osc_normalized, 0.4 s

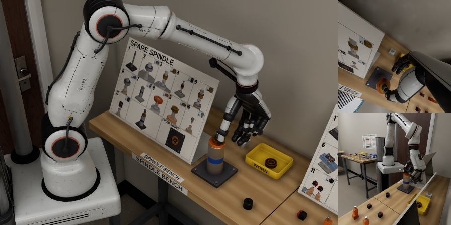R 562 -12 135, -44 -20 -88, 80 35 -48, 73, tips 20 15 176, 34 109 178, 9 110 178, -14 57 93, -30 56 85. Base. Camera 23 -1036 1078, 25 76 -60, 95 -31 1

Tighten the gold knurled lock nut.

[-0.057, 0.010, 0.000, 0.000, 0.000, 0.000, 0.25, 0.008, 0.045, -0.003, 0.000, 0.000, 0.000, 0.000, 0.000, 0.000, 0.000, 0.000, 0.000, 0.000, 0.000, 0.000, 0.000, 0.000, 0.000]
